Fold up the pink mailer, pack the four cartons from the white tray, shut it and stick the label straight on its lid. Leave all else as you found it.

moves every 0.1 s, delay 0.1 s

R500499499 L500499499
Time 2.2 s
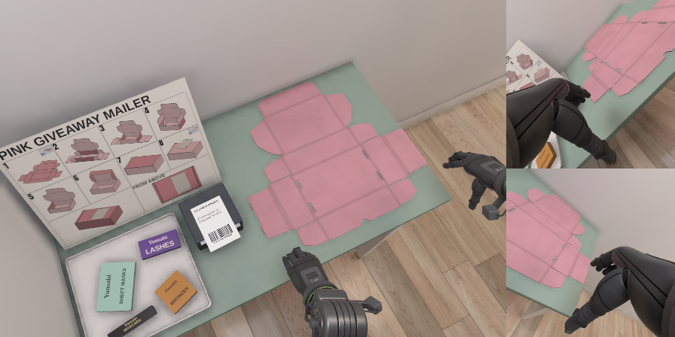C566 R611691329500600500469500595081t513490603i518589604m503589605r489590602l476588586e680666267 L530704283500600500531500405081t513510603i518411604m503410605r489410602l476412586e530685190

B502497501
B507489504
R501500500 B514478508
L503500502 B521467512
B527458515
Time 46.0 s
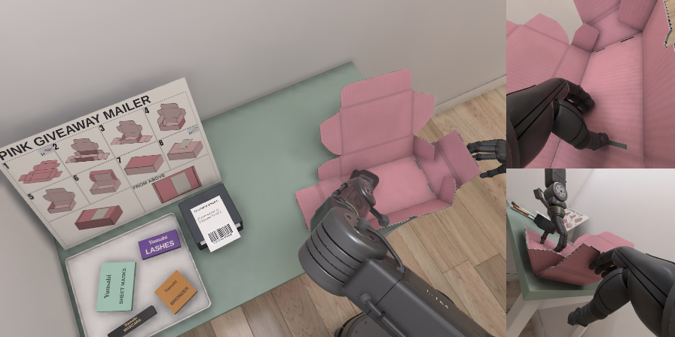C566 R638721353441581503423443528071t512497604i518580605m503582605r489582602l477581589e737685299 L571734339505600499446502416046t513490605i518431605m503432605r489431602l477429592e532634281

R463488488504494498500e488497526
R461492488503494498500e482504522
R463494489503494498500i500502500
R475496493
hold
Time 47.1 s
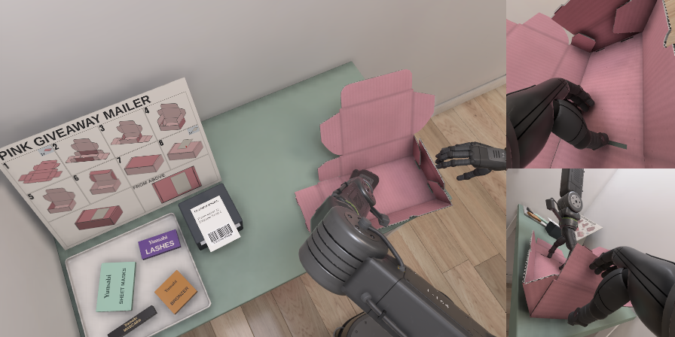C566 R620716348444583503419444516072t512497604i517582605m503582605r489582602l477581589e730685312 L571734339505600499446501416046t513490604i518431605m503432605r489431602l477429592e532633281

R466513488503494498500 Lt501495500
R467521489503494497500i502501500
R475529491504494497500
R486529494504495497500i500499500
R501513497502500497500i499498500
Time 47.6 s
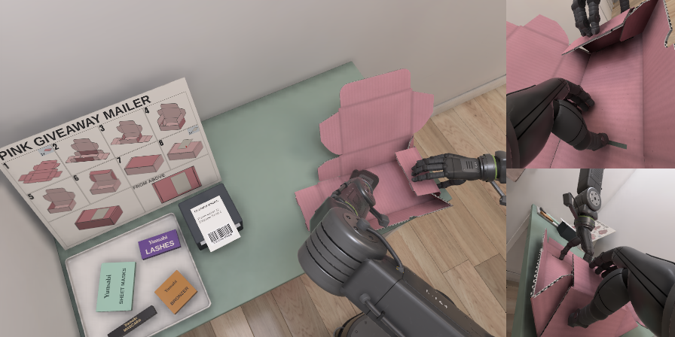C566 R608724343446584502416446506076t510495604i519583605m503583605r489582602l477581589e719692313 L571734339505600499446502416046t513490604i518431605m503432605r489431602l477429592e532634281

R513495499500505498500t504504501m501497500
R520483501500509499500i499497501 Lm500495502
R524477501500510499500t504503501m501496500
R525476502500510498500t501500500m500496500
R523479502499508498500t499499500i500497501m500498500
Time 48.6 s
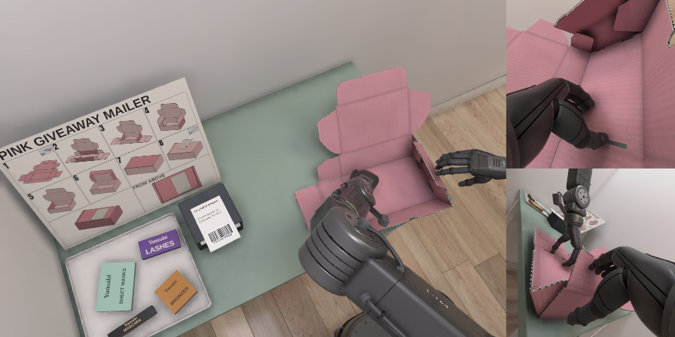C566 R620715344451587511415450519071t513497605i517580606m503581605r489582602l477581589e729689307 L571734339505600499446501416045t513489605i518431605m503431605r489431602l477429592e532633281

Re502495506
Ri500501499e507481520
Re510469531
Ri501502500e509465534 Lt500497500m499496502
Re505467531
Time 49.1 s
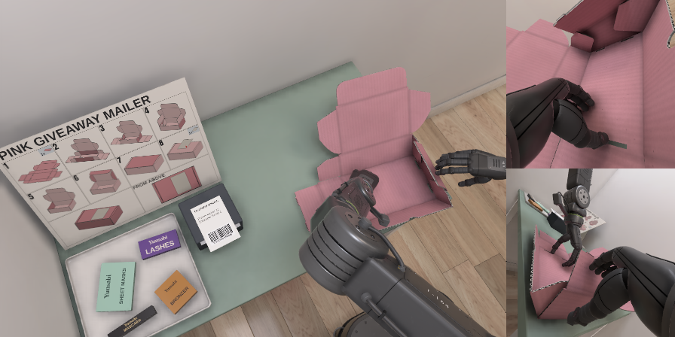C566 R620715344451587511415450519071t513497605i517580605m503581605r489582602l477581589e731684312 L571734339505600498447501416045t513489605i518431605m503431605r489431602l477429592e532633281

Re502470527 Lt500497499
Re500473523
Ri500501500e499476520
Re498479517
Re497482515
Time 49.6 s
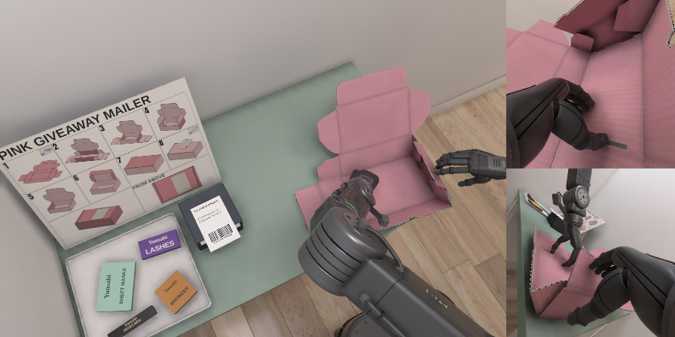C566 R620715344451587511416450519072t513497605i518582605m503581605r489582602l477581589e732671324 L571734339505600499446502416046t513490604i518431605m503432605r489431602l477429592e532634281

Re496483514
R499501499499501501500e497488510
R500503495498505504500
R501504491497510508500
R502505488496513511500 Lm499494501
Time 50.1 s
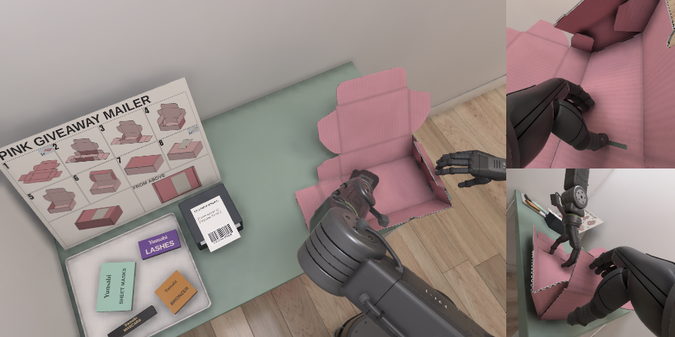C566 R620716343449585512418448522072t513497605i517582605m503581605r489582602l477581589e731666328 L571734339505600499446502416046t513490604i518431605m503432605r489431602l477429592e532634281

R502505488496515512500
R502506489496516512500i501499501 Lt500496501m499494502
R502506489496516512500
R503506489496516512500
R503506489497516511500
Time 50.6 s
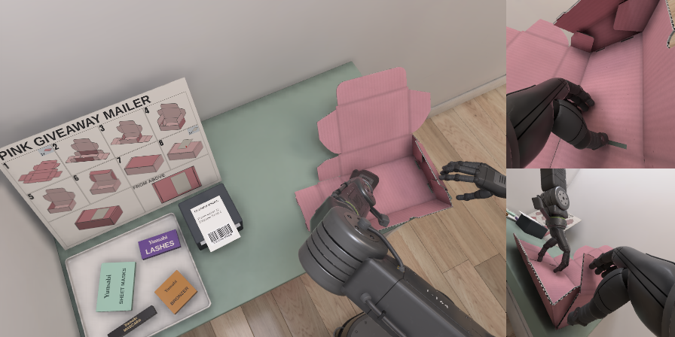C566 R621717338437576519435436542072t513497605i518582606m503581605r489582602l477581589e735683308 L571734339505600499446501416045t512489605i518431605m503431605r489431602l477429592e532633281

R503507489497516511500i500498500
R502507489497517511500 Lt501497500m500495502
R499506492497519508500
R494505494497521504500e467522441
R490504497497522502500i500499499e462518449
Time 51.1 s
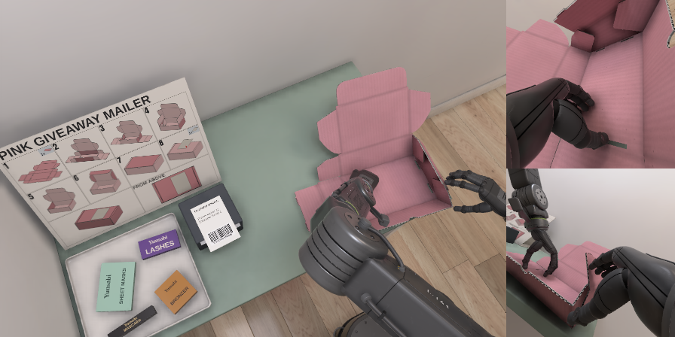C566 R621719333432567532459430559072t513497605i518581606m503581605r489582602l477581589e728698276 L571734339505600499447501416045t513489605i518431605m503431605r489431602l477429592e532633281

R489504497497522501500
R489504498497522501500e454512452
R489503500496520500500e459509465 Lm499496501
R490501506493514499500i500500501e475508494
R492499513490507497500 Lt500498499
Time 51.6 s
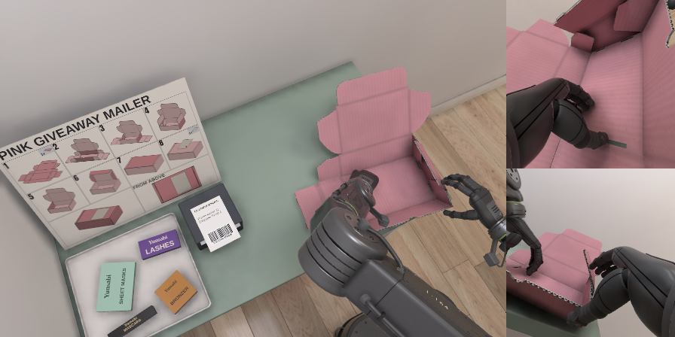C566 R617720333444567548481433572071t513497605i518581605m503581605r489582602l477581589e710705255 L571734339505600499447502416045t513489605i518431605m503431605r489431602l477429592e532633281

R493499518488502496500
R493499520486499496500 Lt500499500
R492498523483497496500 Lm500497502
R492498524482495496500
R495499518487496496500 Lm500497502
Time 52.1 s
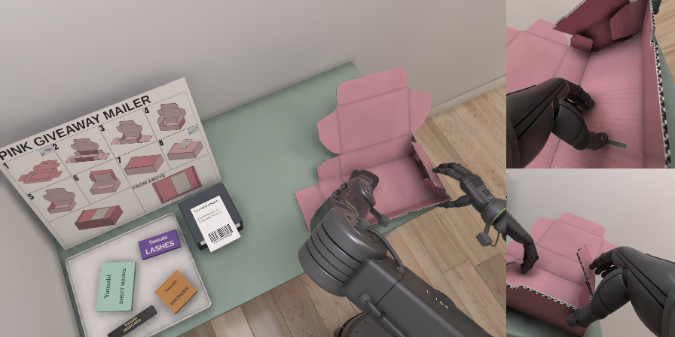C566 R614720340449579534480450584075t512494604i518581605m503581605r489582602l477581589e708708270 L571734339505600499447502415045t513489604i518431605m503431605r489431602l477429592e532634281

R497499510t501505501 Lt500499501
Rt502506501 Lm501498502
Rt502507501 Lt499500500
Rt502508501 Lt498501500
Lm501499501
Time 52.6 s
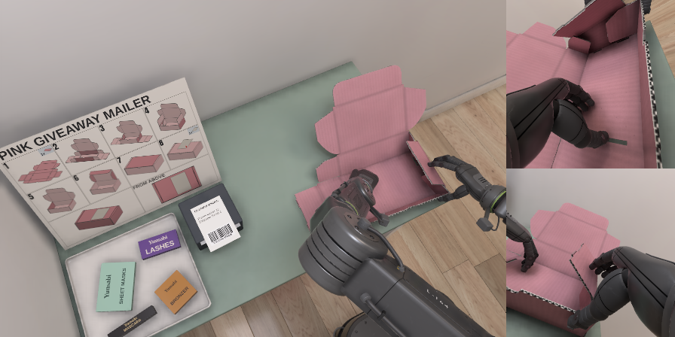C566 R613720343450583526476458588075t511494604i517581605m503581605r489582602l477581589e708708280 L571734340505600499447502415045t514488605i518431605m502430605r489431602l477429592e532633281

Rt503508502
Lt497502500m502499501
Rt503508502
Lm502500501
Rt503508501 Lt496503500
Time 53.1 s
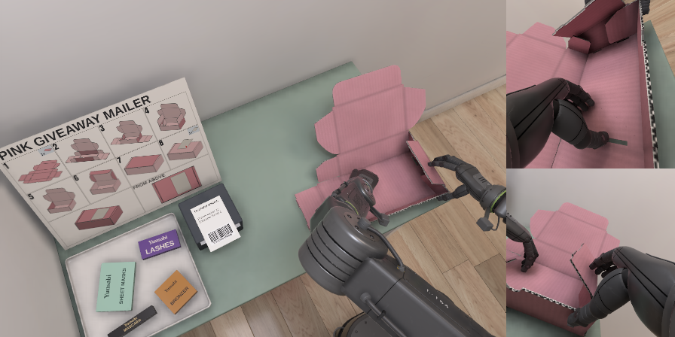C566 R613720343450583526476458588073t512496604i517582605m503581605r489582602l477581589e708708280 L571734340505600499447502415045t514488604i518431605m503431605r489431602l477429592e532633281

Rt503508501i501498500
Rt503508501
Lt496503500
hold
Lt495503500
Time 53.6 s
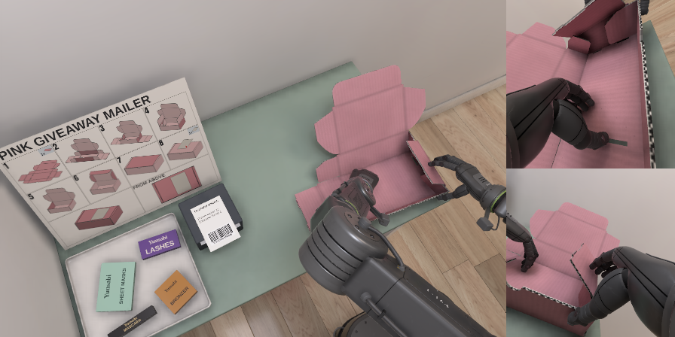C566 R613720343450583526476458588072t513497605i517582605m503581605r489582602l477581589e708708280 L571734340505600499447502415045t514489604i518431605m503431605r489431602l477429592e532633281

R502500502503503502500
R506499505506506503500i501498501 Lm502500501
R505499509506506503500
R501499512 Lt495504500
R497500511500499500500t499504500
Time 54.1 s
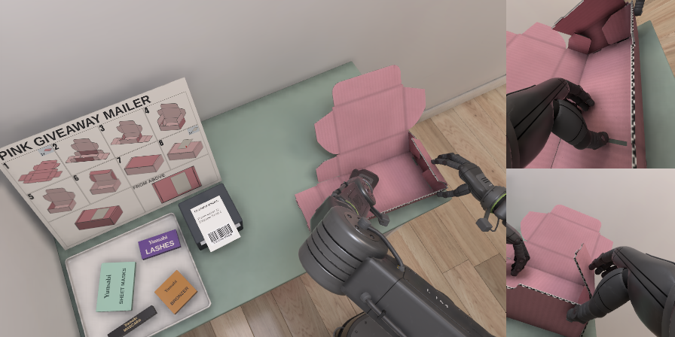C566 R615719345450580533482453586069t516500605i518580606m503581605r489582602l477581589e707708276 L571734340505600499447502415045t513489604i518431605m504431605r489431602l477429592e532633281

R495501507498496499500 Lt494505500
R495501503496493498500t497503500i500501500
R494502502495491497500 Lm501501502
R495502501496492498500t497503500
hold
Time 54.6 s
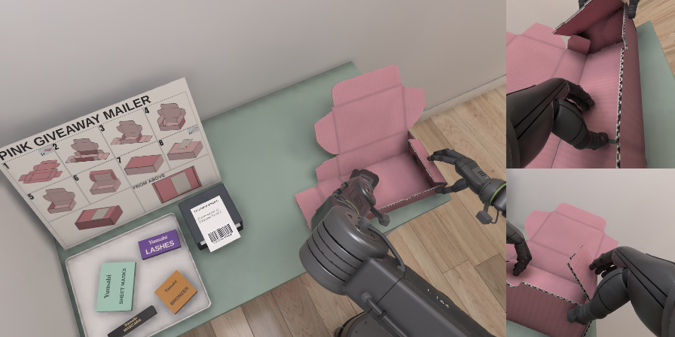C566 R613719347449582526475457587070t514499605i517581606m503581605r489582602l477581589e708708283 L571734340505600499447502415045t513489604i518431605m504432605r489431602l477429592e532633281

Rt497503500 Lm500500501
hold
R498501501t497502500i502500499 Lt495504500
R498501501500499499500t497501501 Lm500499501
R498503500498498498500
R499505499496497497500
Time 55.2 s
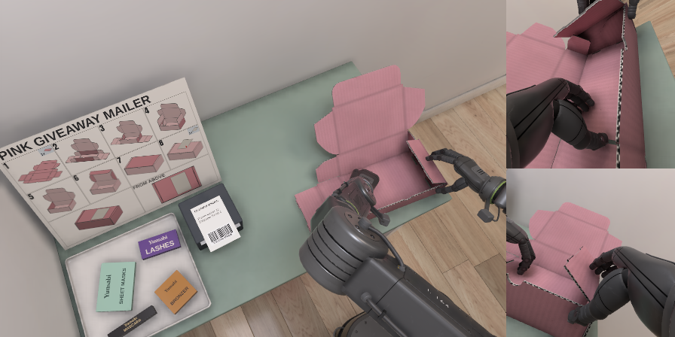C566 R613720347449583523472458587071t513498604i517582605m503581605r489582602l477581589e709707286 L571734340505600499447502415045t512489604i518431605m503432605r489431602l477429592e532634281

R499507498494497497500i502499501 Lt495505500
R499509498494497496500t499501500i501499501
R498508498495497497500
Rt502498499i500497501m500496501 Lt496505500
Rm499495502 Lt496506500
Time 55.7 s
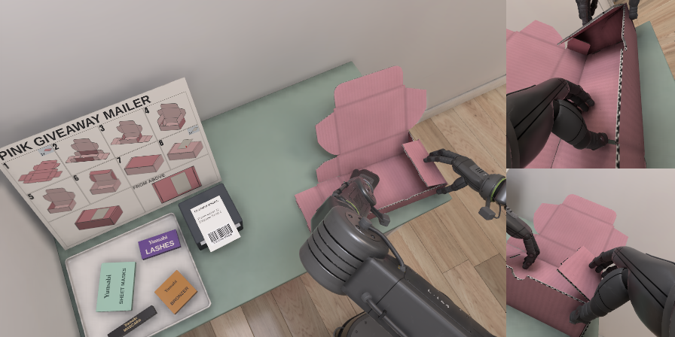C566 R613721347451586517468464588072t511500605i519583605m504585604r489582602l477581589e711706290 L571734340505600499447502415045t512489605i518431605m503432605r489431602l477429592e532633281

Ri499496501m499493502
hold
Ri499496501m499492502 L499507498t498503500i500502500m501501501r500501500l500501500
Rm499491502 L499496498t500495500i500504500m500502500l500502500
Ri499496500 L500480499t501485498i500508499m500504499
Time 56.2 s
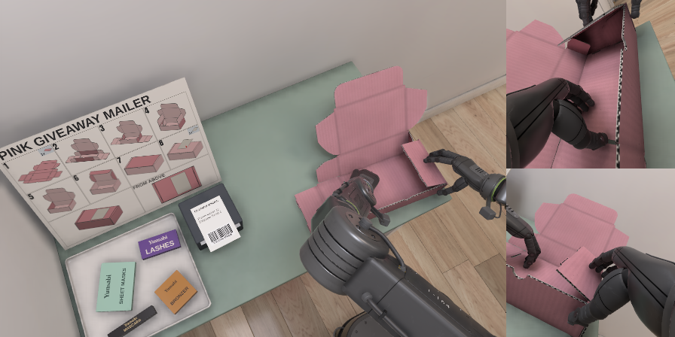C566 R613721347451586517467464587074t513498604i518583605m504585604r489582602l477581589e711706290 L571734340505600499447501415045t512489605i518432605m503431605r489432602l477430592e532633282

Ri499496500m499490502 L500467500500501499500t503478496i500511499m500507499r500501500
L500461501501501498500t501504500i500498500m500499500
Rm500490502 L498469499500499497500i500494501m500498501
L495479498499496495500
L493486497498493494500m500499500
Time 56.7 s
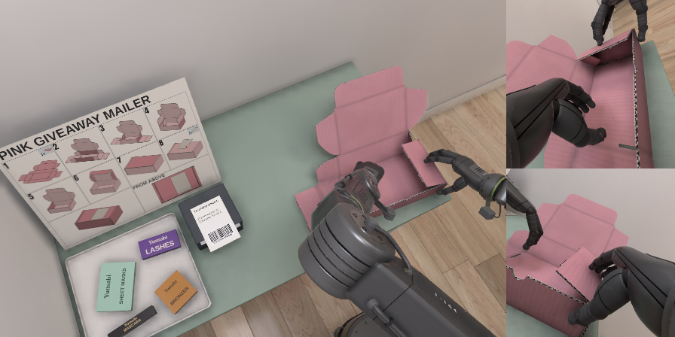C566 R613721347451586517467464587072t513498604i518580605m503584605r489582602l477581589e711706290 L571721339507600499447503415038t513485604i518435605m503434605r489433602l477431592e531624279

Rm499489502 L492488496498492495500
Rm499488502 L491486495497490495500e491494487
L489482494497487492500e488495481
Ri499499501 L485479493496484489500
Rm500487502 L482476493496482487500
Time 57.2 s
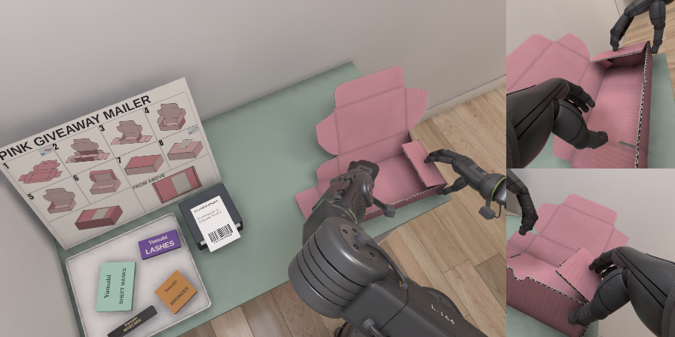C566 R613720347451585517467464587072t513498604i518580605m503584605r489582602l477581589e711706290 L568715337517598497461504408042t513488604i518434605m503433605r489433602l477431592e527620273

L481478495495482486500
Ri500499500 L479480499496482486500e483506469
Rm500486501 L477484504496482486500e484514472
Ri500500499 L475489508496482487500e486519475
L475492512496482487500e489523481
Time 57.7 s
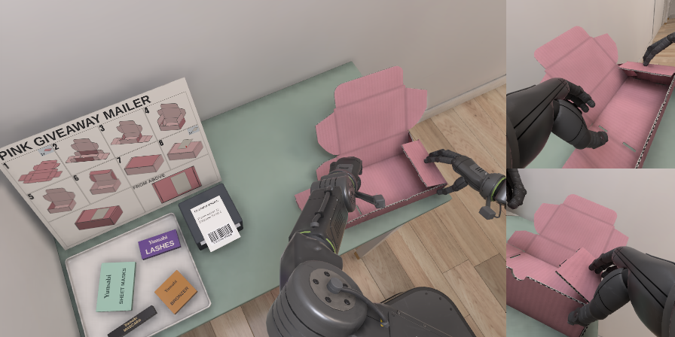C566 R613720347451585517467464587071t513498604i517580606m503583606r489582602l477581589e711706290 L559705337538592499488504401042t513488604i518434605m503433605r489433602l477431592e520621260

Ri500501500m500486501 L474495513496482487500e491525484
Rm500485500 L474496514496481486500e494521489
L474498514496481486500e496518492
L475498515496482487500e498515496
L475497515497482487500
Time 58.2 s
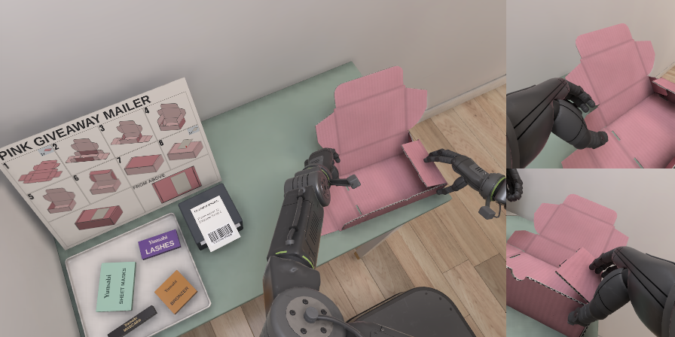C566 R613720347451586517467464587072t513498604i517581606m503583605r489582602l477581589e711706290 L548703343556583506517496401042t513488604i518434605m503433605r489433602l477431592e516631253

Rm499485500 L475497514497482487500
Rm499484500 L475498514497482487500
Re499499502 L476499514496482487500e501511502
Ri501500499 L476499515496482487500e501512503
Re501498504 L479501516496481487500e503509508
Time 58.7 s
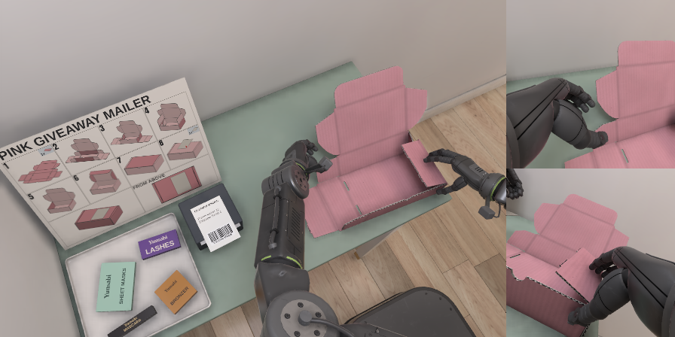C566 R613720347451586517467464587072t513498604i517581606m503583605r489582602l477581589e711706291 L538702350568571519541484410042t513488604i518434605m503433605r489433602l477431592e516636253

Ri501501500m500483501 L485505519496481487500e505507513
L495508520496481487500e506507516
L507514518496482487500
Ri499499500 L515515515496482487500
Rm500482500 L521516513496482487500
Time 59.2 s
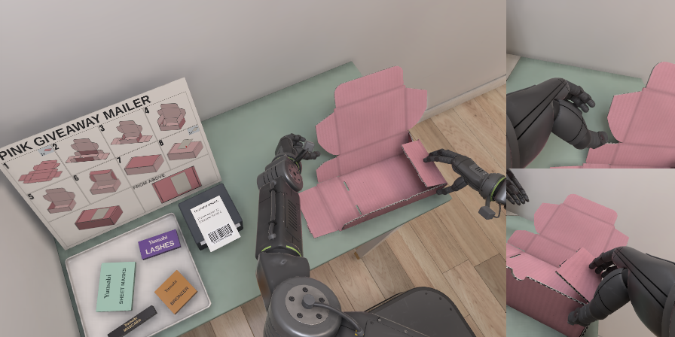C566 R613721347451586517467464587072t513498604i518582605m503583605r489582602l477581589e711705291 L534705359574557535559469426042t513488604i518433605m503433605r489433602l477431592e518640258

L523516513497484489500
Rm500481500 L523516514
L524516514499495497500
L525517515
Rm500481500 L523515514
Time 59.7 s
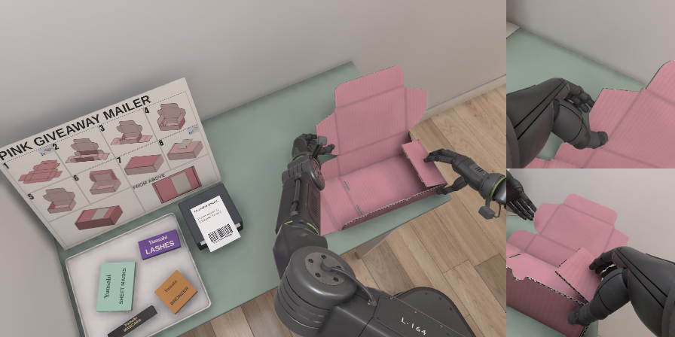C566 R613721347451586517467464587072t513498604i517581605m504583605r489582602l477581589e711706291 L545712365574550546566458438042t513488604i518433605m503433605r489433602l477431592e522638268

L515510509500500501500
Rm499480500
R499507497
hold
hold
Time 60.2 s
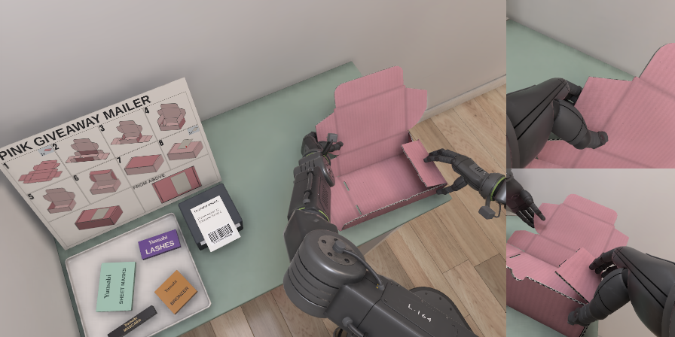C566 R613720347451586517467464587072t513498604i517581605m503583605r489582602l477581589e711706291 L549715368573550546567459438042t513488604i518433605m503433605r489433602l477431592e526639274

Rm500479500 Lt500495500i500504500m500504500r500505500l500504500
Li500505500m500505500l500505500
Lt500495500i500505500m500505500r500505500
Lt500496500i500505500m500505500r500505500l500505500
Rm499479500 Lt500496500i500505500m500505500r500506500l500505500
Lt500496500i500505500m500505500r500505500l500505500
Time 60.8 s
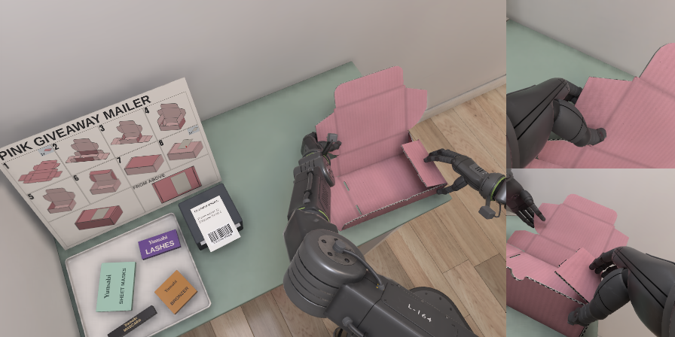C566 R613720347451586517467464587072t513498604i517581605m504583605r489582602l477581589e711706291 L549715368573550546567459438030t513482604i518439605m503439605r490439602l477437592e526639274

Rm499478500 Lt500496500i500505500m500505500r500506500l500505500
Lt500496500i500505500m500505500r500506500l500505500
Lt500496500i500505500m500505500r500506500l500505500
Lt500496500i500505500m500505500r500506500l500505500
Lt499496500i500506500m500505500r500506500l500505500
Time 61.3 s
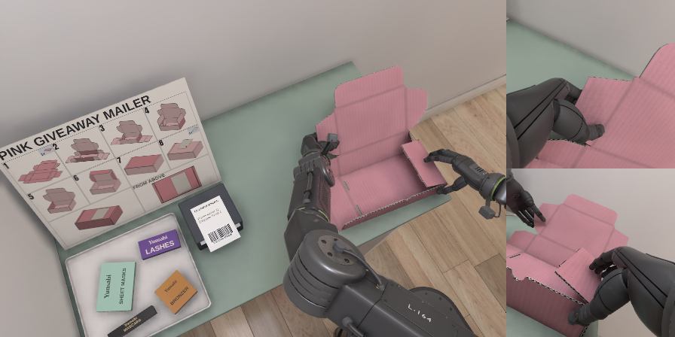C566 R613720347451585517467464587072t513498604i517581605m503582605r489582602l477581589e711706291 L549715368573550546567459438016t513476605i518447605m503447605r489449602l477445592e526639274

Lt499495500i500506500m500505500r500506500l500506500
Lt500495500i500506500m500505500r500506500l500506500
Rm499478499 Lt500495500i500501500m500505500l500506500
Lt500495499i500503499m500502500r500503499l501505500
Rm500477499 Lt502480491i499511495m501504497r500503499l501504500
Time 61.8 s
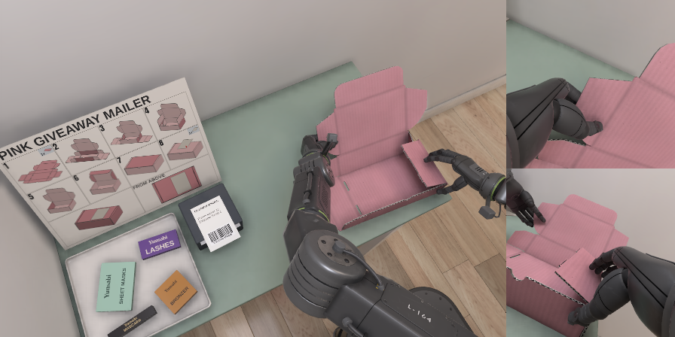C566 R613720347451585517467464587072t513498604i517581605m503582605r489582602l477581589e711706291 L549715368573550546567459438005t512472605i518454606m503455605r489457603l476454592e526639274

Lt505467482i498518491m501507495r501505497
Lt506463476i498519489m501508495r501507497
Rm499477498 Lt505465478
Lt505465478i497520489m500508496l500501500
Lr502507497
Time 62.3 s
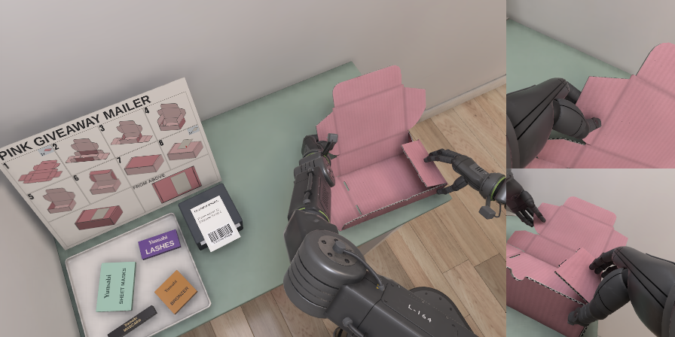C566 R613720347451585517467464587072t513498604i517581605m504582605r489582602l477581589e711706291 L550715368574550546567459438000t513467603i518457605m505457604r489459602l477458592e526639274

L500498497502502500500
L502495493505506500500r502507497
L503493489508509500500
L504492487510510501500
L504492485510510501500m499509495r502508496
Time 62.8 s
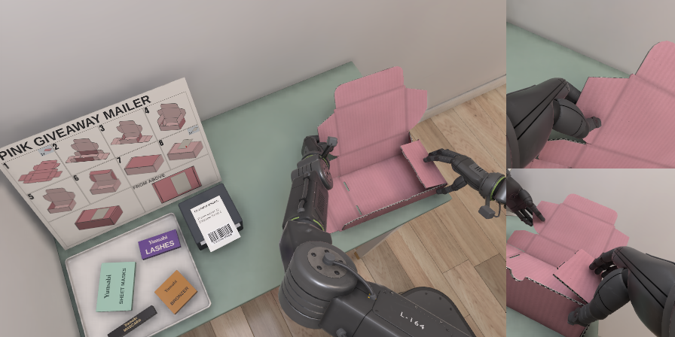C566 R613721347451586517467464587071t513498604i517581605m503581605r489582602l477581589e711705291 L550714367576548544563462432000t513467603i518457605m506458604r489459603l477459592e524644269

L505492485510511502500
L506493486510511502500
L506494486509511502500
L506495486509511502500
Rm499479499 L506496485508511503500
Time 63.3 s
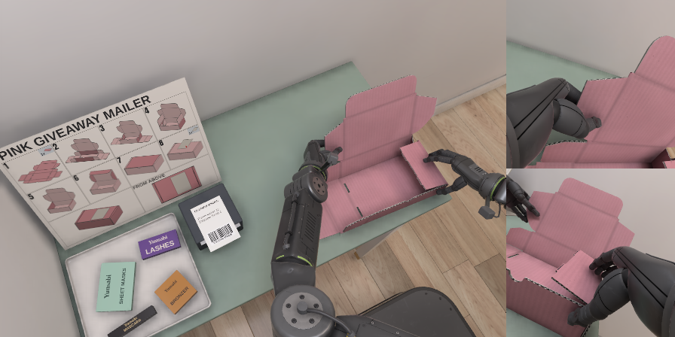C566 R613720347451586517467464587071t513497604i517581605m503580605r489582602l477581589e711705291 L552711361581545538553474419000t514467603i518457605m507458604r488460602l477459592e520657256

L506496485508511504500
Rt500500501m499480500 L506497485508511504500
Rt500501501 L505499488506509503500t504465478m497509494
L504502491
Rm499482499
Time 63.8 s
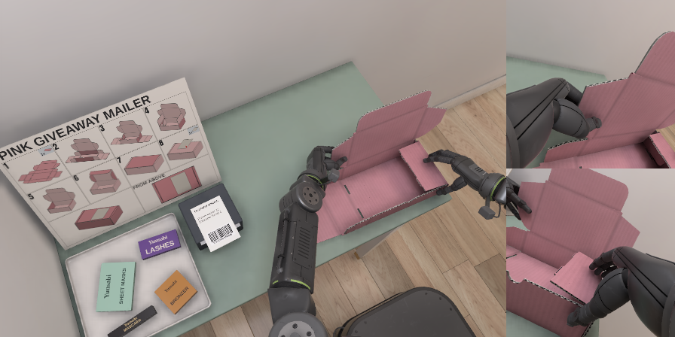C566 R613720347451586517466464587072t512496605i517581605m504579605r489582602l477581589e711705291 L554709354584545530538488408000t514467604i518458605m507458604r488459603l477459592e521665248

L502502498500501500500i498518490m497510494r503509495
hold
Rt500502500m499483499
Lm498509495r505510494
hold
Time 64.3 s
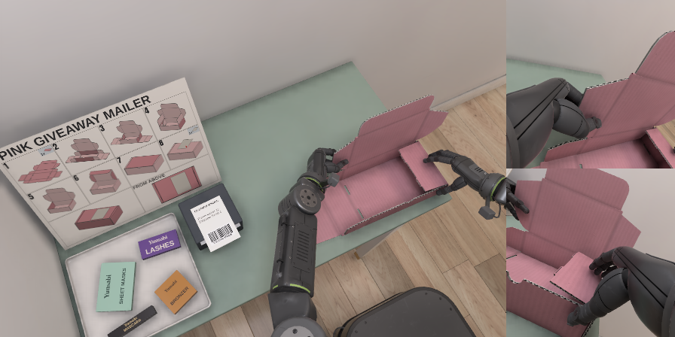C566 R613721347451586517466464587071t513497605i517581605m504580605r489582602l477581589e711705291 L555709353585545529536490407000t513468604i517458604m506458603r487460603l477459592e521667248

Rm498484500e505495513
R499507498t500502500e512486532
Rm498484500e516476547
R500507499m499485500e516470554
Rm499485500e512467554
